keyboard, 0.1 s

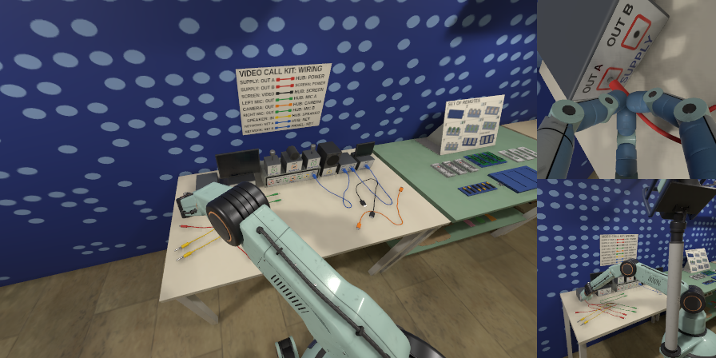R -325 686 567, -18 70 69, 18 71 -68, 1, tips 0 -8 147, 7 4 143, -8 4 143. Base. Head -14 44. Camera 731, 0 69 72, 100 0 0

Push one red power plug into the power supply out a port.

> d1 r1 i3 x1
